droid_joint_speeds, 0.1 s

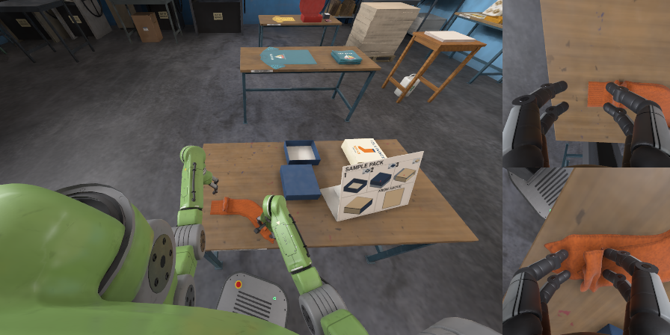R joints -36 -11 32 75 141 116 119, 382 21 17, 1 1 -100, 53 85 1, 52, tips 18 -34 147, 18 34 146, -18 34 146, -18 -34 146. L joints 24 -16 59 60 46 -129 133, 445 363 106, 0 0 -100, 36 -93 0, 57, tips 18 37 147, 18 -36 146, -18 -36 147, -18 36 147. Torso joints 818. Base. Camera 103 23 838, 58 18 -79, 30 -96 0

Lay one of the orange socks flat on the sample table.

[-0.02, 0.04, -0.02, -0.03, 0.00, -0.01, 0.02, 0.66, 0.000, 0.021, 0.001, 0.000, -0.015, -0.001, 0.000, 0.000, 0.000, 0.000, 0.014, 0.000, 0.00, -0.01, 0.00, 0.00, 0.00, 0.00, 0.00, 0.55, 0.000, 0.000, 0.000, 0.000, 0.000, 0.000, 0.000, 0.000, 0.000, 0.000, 0.000, 0.000, 0.000, 0.000, 0.000, 0.00]
